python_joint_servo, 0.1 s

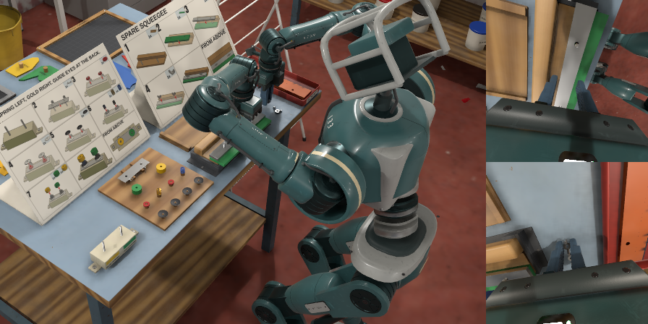R joints 98 47 -99 107 -85 85 -120, 443 -195 32, 0 1 -100, -1 -100 -1, 14. L joints 117 14 -113 100 -66 70 166, 411 3 68, 1 -3 -100, -100 1 -1, 37. Torso joints 305. Base. Camera -297 1146 1227, 37 -62 -69, -83 -56 5
right.servo_j([1.719, 0.825, -1.728, 1.871, -1.487, 1.489, -2.097])
right.gripper.move(0.014)
left.servo_j([2.045, 0.241, -1.966, 1.745, -1.151, 1.220, 2.902])
left.gripper.move(0.037)
torso.move(0.305)
base.move(0.000, 0.000, 0.000)

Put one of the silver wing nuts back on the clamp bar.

right.servo_j([1.784, 0.788, -1.674, 1.867, -1.411, 1.568, -2.060])
right.gripper.move(0.000)
left.servo_j([2.010, 0.465, -1.905, 1.828, -1.137, 1.106, 2.793])
left.gripper.move(0.002)
